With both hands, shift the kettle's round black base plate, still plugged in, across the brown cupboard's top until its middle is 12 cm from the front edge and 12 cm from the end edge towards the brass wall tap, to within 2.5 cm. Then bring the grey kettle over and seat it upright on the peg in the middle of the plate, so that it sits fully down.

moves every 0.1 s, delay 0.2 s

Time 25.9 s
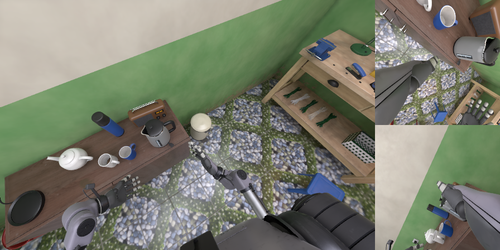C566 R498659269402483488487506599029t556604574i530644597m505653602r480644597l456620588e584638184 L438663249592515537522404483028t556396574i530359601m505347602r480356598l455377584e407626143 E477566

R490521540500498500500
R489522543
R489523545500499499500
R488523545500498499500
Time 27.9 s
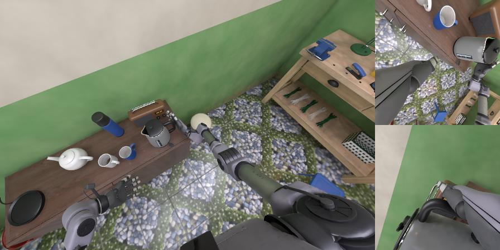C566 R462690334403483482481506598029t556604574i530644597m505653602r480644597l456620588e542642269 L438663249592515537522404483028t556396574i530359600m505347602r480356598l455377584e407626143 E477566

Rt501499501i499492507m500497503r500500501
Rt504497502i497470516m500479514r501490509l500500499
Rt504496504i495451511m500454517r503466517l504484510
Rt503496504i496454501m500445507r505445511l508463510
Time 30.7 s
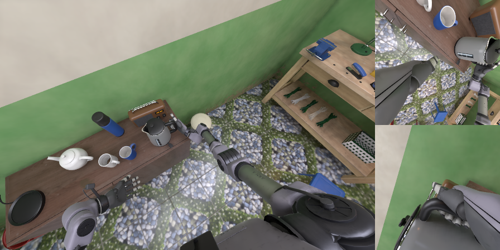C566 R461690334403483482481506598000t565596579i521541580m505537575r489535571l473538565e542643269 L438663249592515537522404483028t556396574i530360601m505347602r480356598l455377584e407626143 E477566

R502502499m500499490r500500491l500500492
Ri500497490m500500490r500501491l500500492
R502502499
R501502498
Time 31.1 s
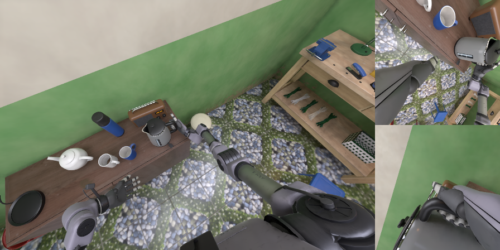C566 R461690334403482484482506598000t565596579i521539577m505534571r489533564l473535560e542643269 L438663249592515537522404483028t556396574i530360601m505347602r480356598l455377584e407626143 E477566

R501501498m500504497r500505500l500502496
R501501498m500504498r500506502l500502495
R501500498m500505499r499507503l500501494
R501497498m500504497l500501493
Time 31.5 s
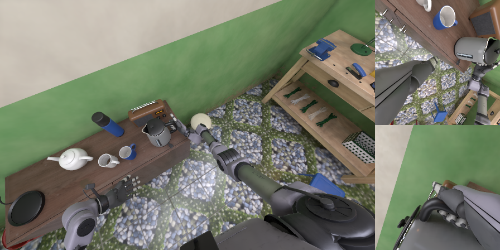C566 R461690334403483484482505598000t565596579i521538577m505534570r489532561l474534558e542643268 L438663249592515537522404483028t556396574i530360601m505347602r480356598l455377584e407626143 E477566

R501492499t500499501m500503496l500501493
R500485501r500503496l500501493
R499476502
R498469502l499503498
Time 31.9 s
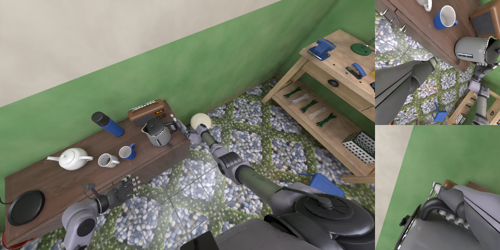C566 R461689333403484483482505598000t564596579i521537577m505536572r489535566l474533557e543645264 L438663249592515537522404483028t556396574i530360601m505347602r480356598l455377584e407626143 E477566

R498462500l499504500
R499453500m500502496r500502496l499505502
R502450496
R507455489m500503496r500502496
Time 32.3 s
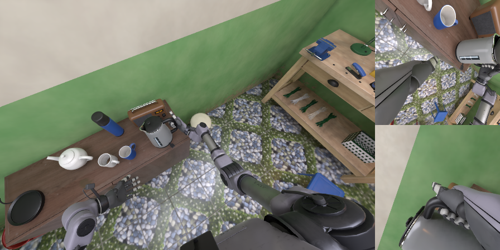C566 R461679333403485483482506598000t565595580i521536572m505537571r489535565l474534556e545650253 L438663249592515537522404483028t556396574i530360601m505347602r480356598l455377584e407626143 E477566

R513461479498501504500l499502496
R516468473i500499495r500502496l500501493
R518474468499500505500
R520479466499499505500
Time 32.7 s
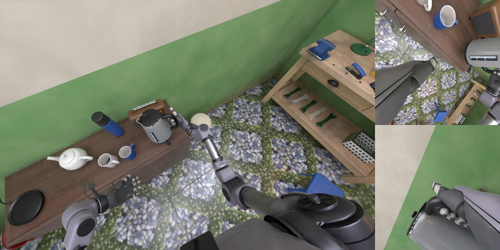C566 R465661328402485484483506598000t565595580i521537573m505538571r489536563l473536559e547653237 L438663249592515537522404483028t556396574i530360601m505347602r480356598l455377584e407626143 E477566

R519482468
R516485473499499504500
R512487478499499505500
R509489484
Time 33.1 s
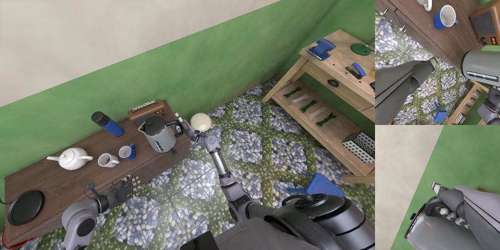C566 R473654314403484484483507598000t565595580i521537572m505537570r489535562l474534557e552654220 L438663249592515537522404483028t556396574i530360601m505347602r480356598l455377584e407626143 E477566

R507491489
R504493493
R502495496
hold
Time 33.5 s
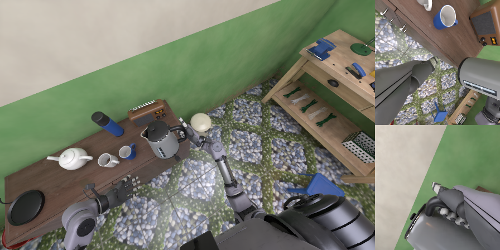C566 R478650306403481484482507598000t565595580i521537572m505537570r489535562l474534557e556653212 L438663249592515537522404483028t556396574i530359601m505347602r480356598l455377584e407626143 E477566

hold
hold
R499497501499500503500l500502498
R499498500499500504500l499503497
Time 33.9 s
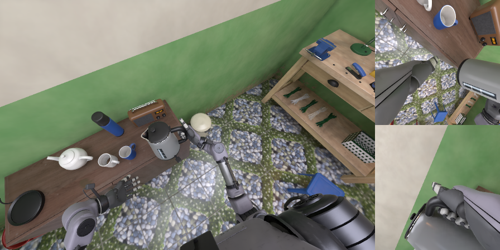C566 R479650304403481483482507598000t565595580i521537572m505537570r489535562l474534557e557653211 L438663249592515537522404483028t556396574i530359600m505347602r480356598l455377584e407626143 E477566

R499498499501500505500r500503497l499502496
R501499499504500506500r500503496l500502495
R502499498507500508500l500501494
R502499497507500509500l500501493
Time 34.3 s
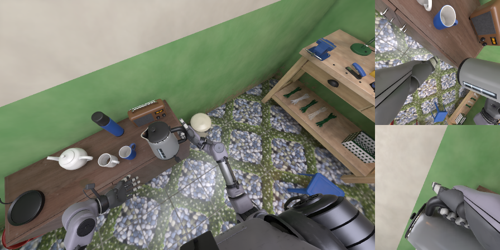C566 R479650304404479483482506598000t565595580i521537572m505537570r489535562l474535557e558653212 L438663249592515537522404483028t556396574i530359600m505347602r480356598l455377584e407626143 E477566

R502498497506500509500
R501498498504500507500
hold
R500497500500500503500
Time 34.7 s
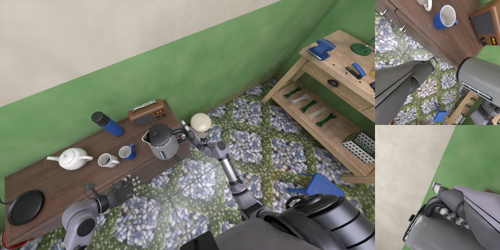C566 R480650303406473481482493598000t565595580i521536571m505537569r489535561l474534555e563654215 L438663249592515537522404483028t556396574i530359600m505347602r480356598l455377584e407626143 E477566

R499496500499500503500
R499497501499500504500
hold
hold
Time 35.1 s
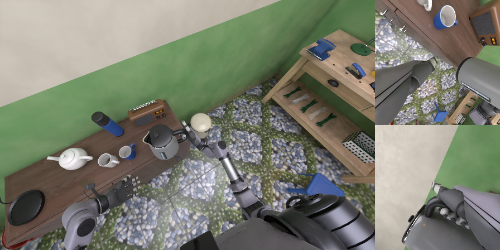C566 R480651302406472480482491598000t565595580i521536571m505537569r489535561l474533555e564654216 L438663249592515537522404483028t556396574i530359600m505347602r480356598l455377584e407626143 E477566

B500501500
B501504501
B502510503
B503517505
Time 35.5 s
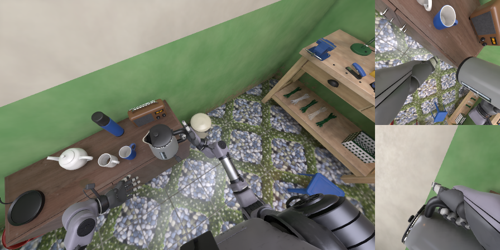C566 R481651303406471480483491598000t565595580i521536571m505537569r489535561l474533555e564654216 L438663249592515537522404483028t556396574i530359600m505347602r480356598l455377584e407626143 E477566

B504524506
B506529507
B507535509
B508541511
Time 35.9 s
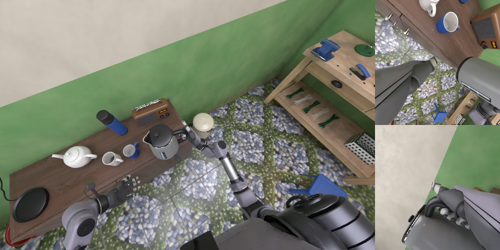C566 R481651303406471480482491598000t565595580i521536571m505537569r489535561l474533555e564654216 L438663249592515537522404483028t556396574i530359600m505347602r480356598l455377584e407626143 E477566

B508547513
B509553514
R498497500499500503500 B510557515
R498497500 B511560515
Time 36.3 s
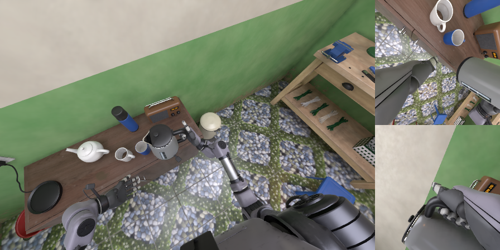C566 R481651303406471480482491598000t565595580i521536571m505537569r489535561l474533555e564654216 L438663249592515537522404483028t556396574i530359600m505347602r480356598l455377584e407626143 E477566

B512563516
B512565517
B512567518
B512569519
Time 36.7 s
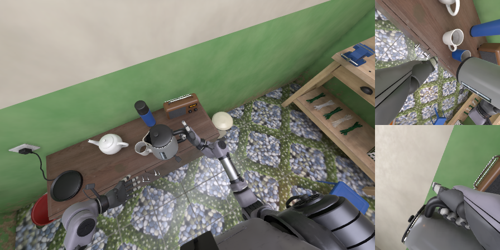C566 R480651302406471481482491598000t565595580i521536571m505537569r489535561l474533555e560654216 L438663249592515537522404483028t556396574i530359600m505347602r480356598l455377584e404626142 E477566

B512571519
B513573519
B513573519
B512569518
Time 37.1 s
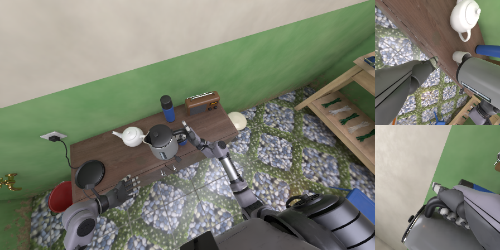C566 R481651302406471480482491598000t565595580i521536571m505537569r489534561l474533555e564654216 L438663249592515537522404483028t556396574i530359600m505347602r480356598l455377584e407626143 E477566

B512567517
B512565517
B511564517
B511562516
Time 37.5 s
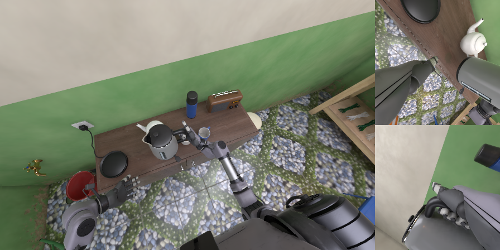C566 R480651302407470481483491598000t565595580i521536571m505537569r489535561l474533555e564654216 L438663249592515537522404483028t556396574i530359600m505347602r480356598l455377584e407626143 E477566

Li500499499 B510557515
B510553514
B509548513
Li500499498 B508542511
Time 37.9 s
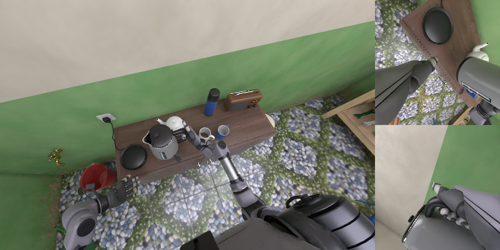C566 R480651302406470481483491598000t565595580i521536571m505537569r489534561l474533555e564654216 L438663249592515537522404483028t556396574i530359600m505347602r480356598l455377584e407626143 E477566

B507538510
B505531508
Li500500499 B504525507
B504519505
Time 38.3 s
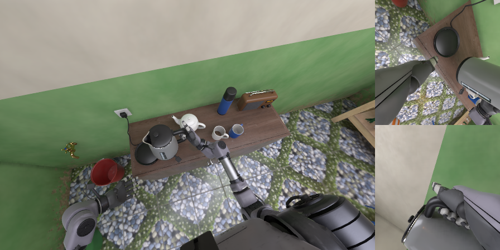C566 R480651302407470481483491598000t565595580i521536571m505537569r489534561l474533555e563654216 L438663249592515537522404483028t556396574i530360601m505347602r480356598l455377584e406626143 E477566

Li500499499 B503512503
Li501496495 B501505501
hold
hold
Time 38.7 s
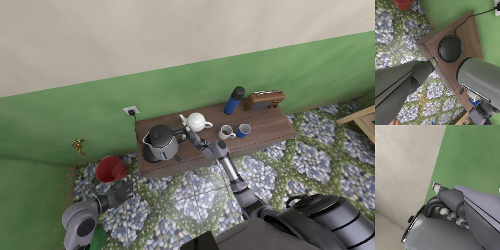C566 R480651302407470481483491598000t565595580i521536571m505537569r489534561l474533555e564654216 L438663249592515537522404483027t556396574i530361603m505347602r480356598l455377584e407626143 E477566

Li500497496
hold
hold
hold
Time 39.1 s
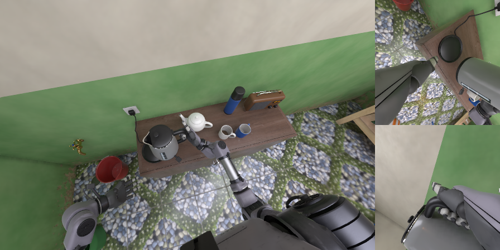C566 R480651302406470480482491598000t565595580i521536571m505537569r489534560l474533554e564654216 L438663249592515537522404483028t556396574i530360601m505347602r480356598l455377584e407626143 E477566

R495501502
R489504503500499502500
R481507504500498502500
R475510505500497503500
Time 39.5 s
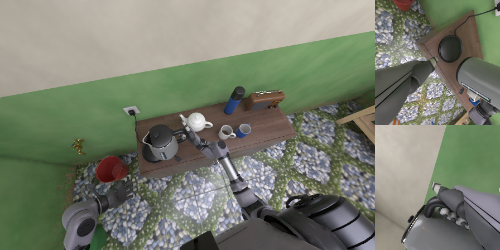C566 R480651303406470481482491598000t565595580i521536571m505537569r489534560l474533554e564654217 L438663249592515537522404483028t556396574i530360601m505347602r480356598l455377584e407626143 E477566

R469515506500496503500
R465519508500496502500
R464522509500496501500
R466525508500496501500
